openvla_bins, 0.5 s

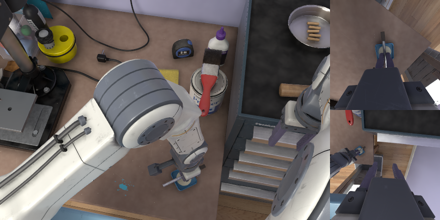R 248 67 657, 2 45 90, 98 16 -10, 45. L 54 181 898, 2 44 90, 43 81 -41, 7. Camera 924, -1 -45 -89

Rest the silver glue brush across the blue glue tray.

128 128 128 128 128 128 143 127 130 131 128 128 128 13
